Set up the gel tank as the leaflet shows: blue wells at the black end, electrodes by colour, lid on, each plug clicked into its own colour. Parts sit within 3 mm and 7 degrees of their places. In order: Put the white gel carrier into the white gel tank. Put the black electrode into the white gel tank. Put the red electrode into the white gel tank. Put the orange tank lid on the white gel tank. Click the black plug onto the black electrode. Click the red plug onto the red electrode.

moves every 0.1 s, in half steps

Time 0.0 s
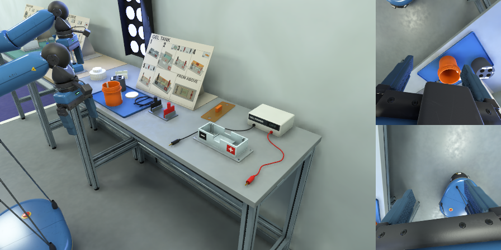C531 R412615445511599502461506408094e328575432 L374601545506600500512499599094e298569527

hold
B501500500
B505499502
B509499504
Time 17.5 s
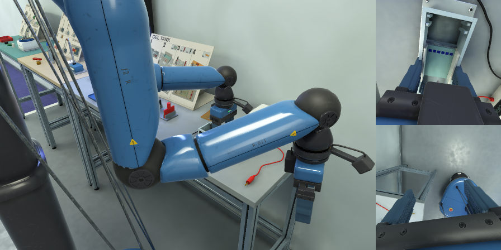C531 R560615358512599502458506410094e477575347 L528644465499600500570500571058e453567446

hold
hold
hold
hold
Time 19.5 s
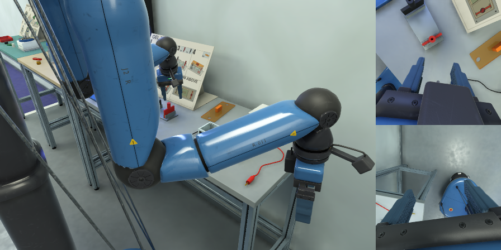C531 R560615358511599502458506410094e477575347 L479623511504595530600494505053e419575439

L424500573516532506494
L424500573516532504500
L429506568514530505495
L436514564513526503500
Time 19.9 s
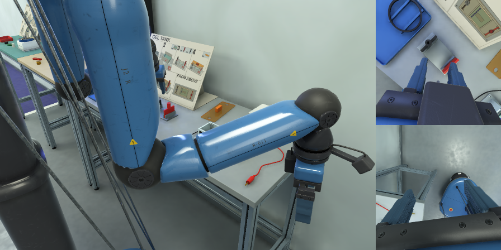C531 R560615358511599502458506410094e477575347 L463624526509592538598498481042e416575436

L453520551509520502500
L480526534505510503500
L496522517
L500508506
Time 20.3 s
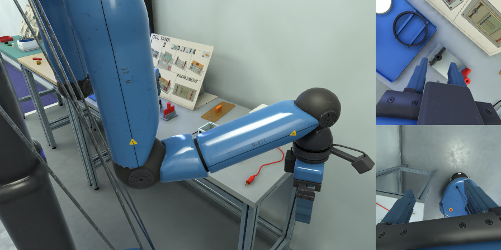C531 R560615358512599502458506410094e477575347 L459629532511591540597500475042e417575437

L500500502502500500500
hold
hold
L499512504
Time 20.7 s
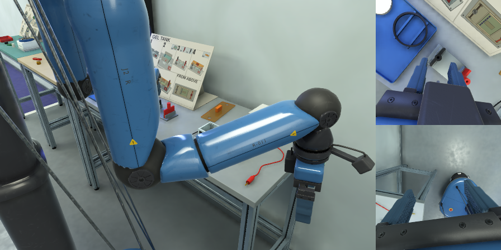C531 R560615358512599502458506410094e477575347 L459629532511591541597500474042e417575437

L501524510
L504532515
L506534515
L503530514
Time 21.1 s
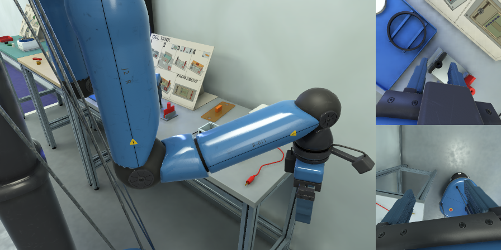C531 R561615358511599502458506410094e477575347 L460636536511591541597500474042e418575440

L502524510
L501512504
hold
L500498500
L500500500500500500494
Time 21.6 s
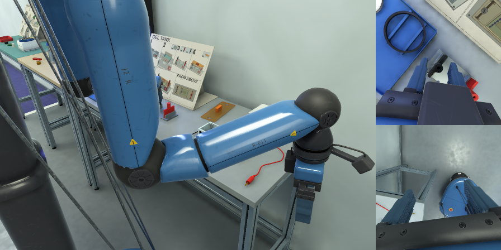C531 R560615358512599502458506410094e477575347 L460638537511591541597500474042e419575441

hold
L500500502
hold
L500500500500500500494
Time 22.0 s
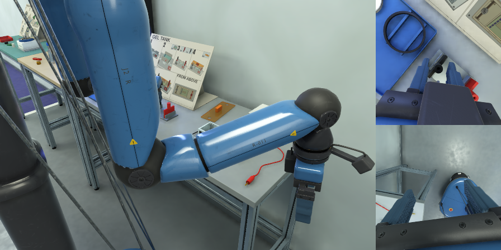C531 R560615358511599502458506410094e477575347 L460639537511591541597500474030e419575442

hold
L500500500500500500494
hold
L500500500500500500494
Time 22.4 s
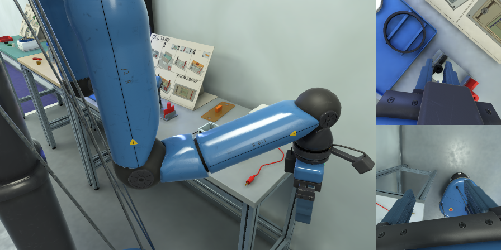C531 R560615358512599502458506410094e477575347 L460639537511591541597500474018e419575442

hold
L500500500500500500494
hold
L500498500500500500494
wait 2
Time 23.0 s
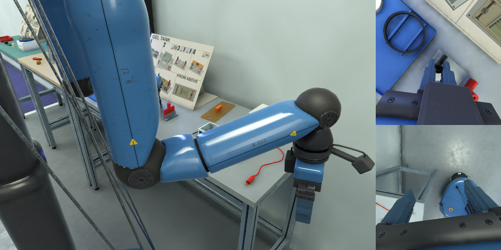C531 R560615358511599502458506410094e477575347 L460639537511591541597500474015e419575442

hold
L500480500
L501460498
L508440490
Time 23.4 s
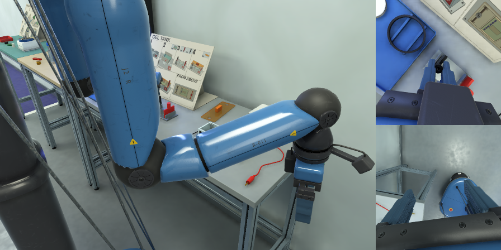C531 R560615358512599502458506410094e477575347 L460633536511591541597500474015e419575441

L517426479
L532420465
L544420454
L553430443
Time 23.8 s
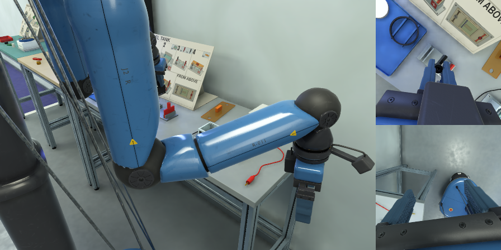C531 R560615358512599502458506410094e477575347 L468615528511590541597500475015e418575439

L564444434
L568464429
L573484423
L573506421
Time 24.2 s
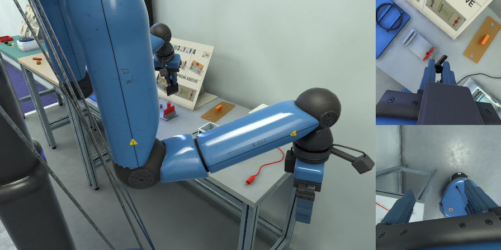C531 R560615358512599501458506410094e477575347 L483608512511590541597500475015e418575438

L573522423
L571534424
L571540424
L572538426
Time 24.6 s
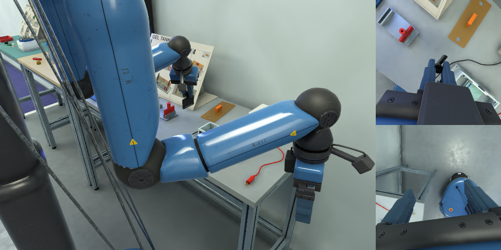C531 R560615358512599501458506410094e477575347 L499616495510590541597500475015e420575439

L572534426
L568528427
L562524435
L540526457
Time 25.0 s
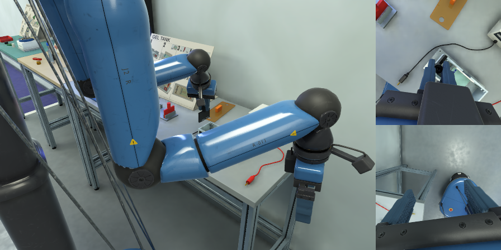C531 R561615358511599501458506410094e477575347 L513622480511590541597500475015e428575440

L518528481
L503520495
hold
hold
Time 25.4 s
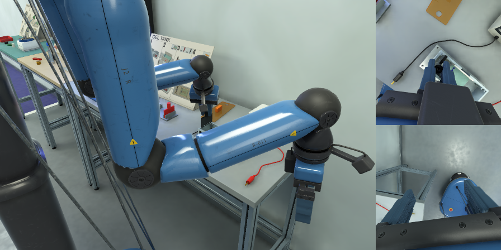C531 R560615358512599502458506410094e477575347 L514625479511591541597500475015e429574440

hold
L501502498505500495500
L501502498510500491500
L500504498510500491500
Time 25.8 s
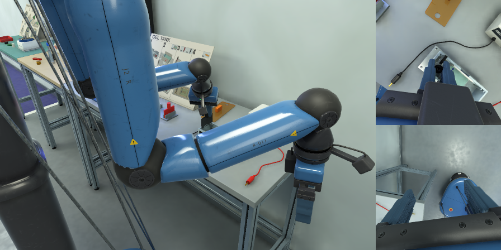C531 R561616358511599502458506410094e477575347 L514626479515588545597497475015e427575439

L498504499507500494500
L498504499
L498504499
L497504497
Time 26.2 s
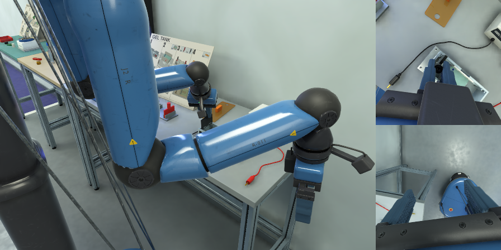C531 R560615358512599502458506410094e477575347 L514627478516587547597496475015e426575438

L495502495
L497502497
L497504497
L500506498495500503500
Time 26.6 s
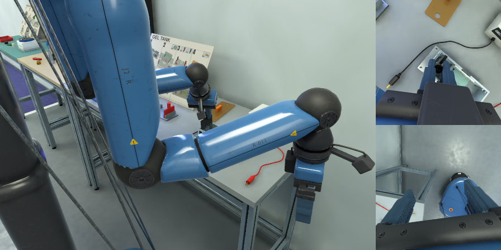C531 R561615358511599502458506410094e477575347 L514628478517587547597495474015e425575438

L500510502491500506500
L503514503490500509500
L503518503492500508500
L503522503495500505500
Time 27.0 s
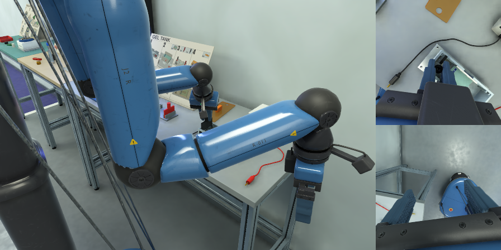C531 R561616358511599502458506410094e477575347 L514631479511590541597499475015e429575439

L502528501497500503500
L500526500
L500520500
L500514500
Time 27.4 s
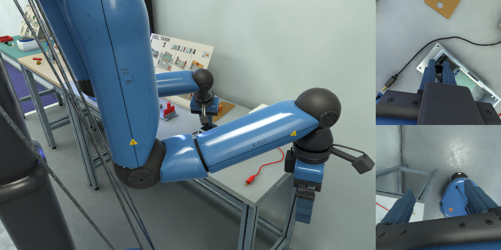C531 R560615358512599502458506410094e477575347 L515637479511591540597500475015e430574440

L500510500
hold
hold
L500500500500500500521
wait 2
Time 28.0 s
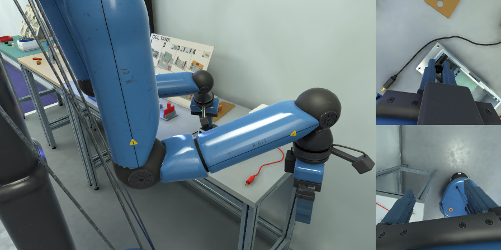C531 R560615358512599502458506410094e477575347 L515638479511591540597500475015e431574440

hold
hold
hold
L500496500
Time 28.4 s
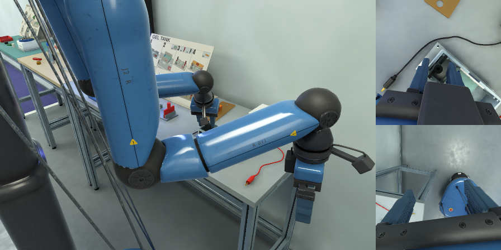C531 R561615358511599502458506410094e477575347 L515638479511591540597500475036e431574440

L500482498
L496466499
L485452506500502500500
L471444518500506500506
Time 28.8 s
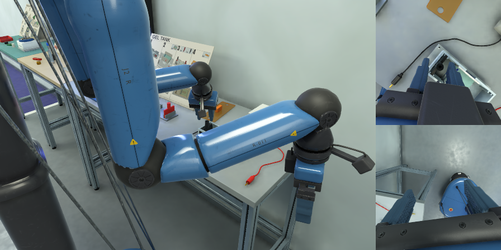C531 R561616358511599502458506410094e477575347 L512629480511591540596500473036e429575439

L452452537500508500500
L436466556500512500500
L428476564502514501500
L428482566502512501500
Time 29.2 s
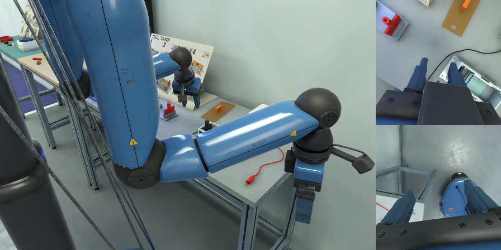C531 R560615358511599502458506410094e477575347 L498622492515591539593500464042e418575438

L428490566500512500500
L428496564500512500500
L426502565502512500500
L428508564502512501500
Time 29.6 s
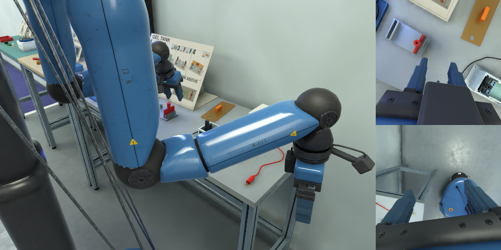C531 R561615358511599502458506410094e477575347 L482622506519591537590500455042e411575433

L439518559502512501500
L451526552502510500500
L472528536
L495526520500502502500
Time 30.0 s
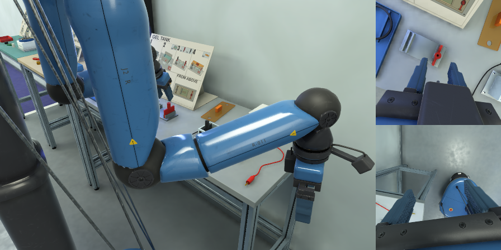C531 R560615358512599502458506410094e477575347 L473627516521591537587500450042e412575431

L504516507500500502500
hold
L500500500
hold
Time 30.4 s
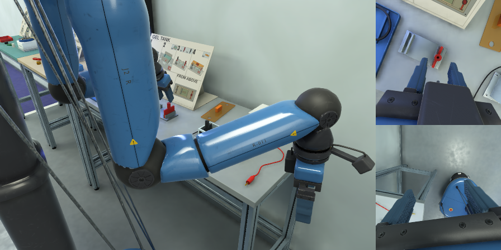C531 R561615358511599502458506410094e477575347 L474628517521591537587500450042e413575432

hold
L501510504
L504524509
L507532513
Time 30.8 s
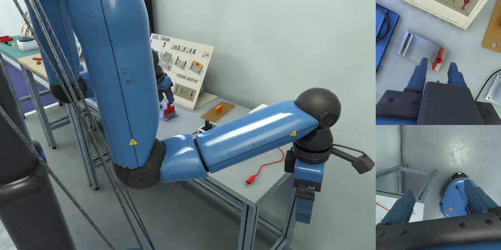C531 R560615358512599502458506410094e477575347 L475632518521591537587500450042e414575433

L508534515
L505530511
L504524509500498498494
L501514506
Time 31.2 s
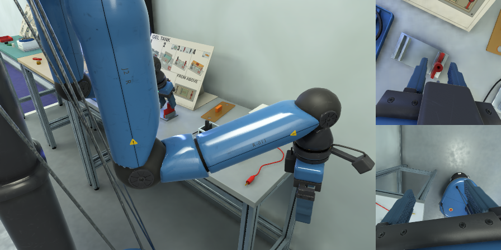C531 R561615358511599502458506410094e477575347 L476638521521591537587500451042e416575436

L500504502500500500500
hold
L500500498500500500494
hold
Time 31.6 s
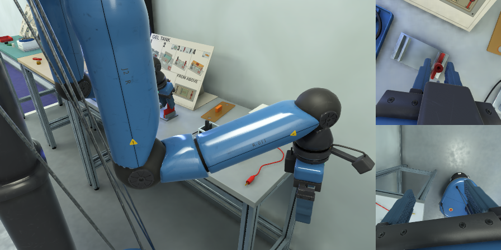C531 R560615358511599502458506410094e477575347 L476639521521591537587500451030e416575436

L500500500500500500494
hold
L500498500500500500494
hold
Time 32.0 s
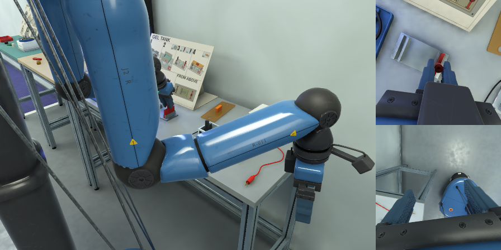C531 R560615358512599502458506410094e477575347 L476638521521591537587500451018e416575436

L500500500500500500494
hold
L500498500500500500495
L500482500
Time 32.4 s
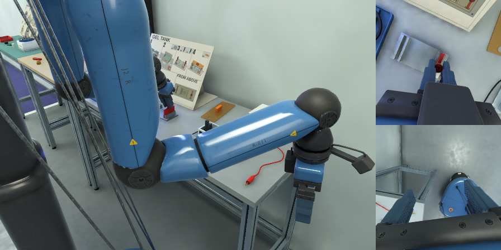C531 R560615358512599502458506410094e477575347 L476638521521591537587500451015e416575436

L501464498500500500495
L513448486500500500504
L527440470
L545444451
